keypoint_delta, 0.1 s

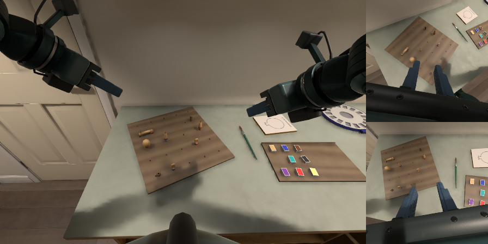R 183 229 307, -22 77 60, 94 0 34, 40. L -165 188 333, 41 77 49, 77 0 -64, 30. Base. Head 0 41. Camera 544, 0 66 75, 100 0 0

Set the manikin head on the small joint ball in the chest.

R500500500 L500500500 B500516500
